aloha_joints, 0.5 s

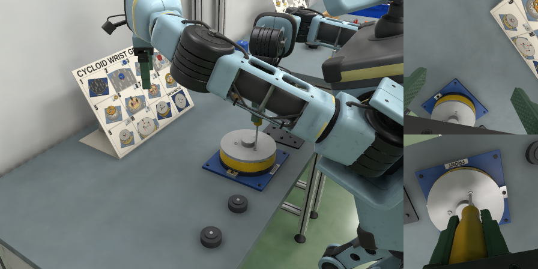R joints 116 8 -83 108 -85 96 102, 357 38 187, 1 0 -100, 2 100 0, 27. L joints 134 19 -100 54 -72 100 71, 617 187 302, 0 0 -100, 60 -80 0, 110. Torso joints 446. Base. Camera 12 855 688, 46 -70 -54, -84 -54 0
[2.332, 0.340, -1.748, 0.942, -1.250, 1.740, 1.241, 1.00, 2.019, 0.133, -1.445, 1.880, -1.477, 1.681, 1.777, 0.24, 0.446, 0.000, 0.000, 0.000]

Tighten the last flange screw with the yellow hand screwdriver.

[2.332, 0.336, -1.748, 0.931, -1.251, 1.742, 1.234, 1.00, 2.010, 0.135, -1.478, 1.884, -1.493, 1.654, 2.314, 0.00, 0.446, 0.000, 0.000, 0.000]
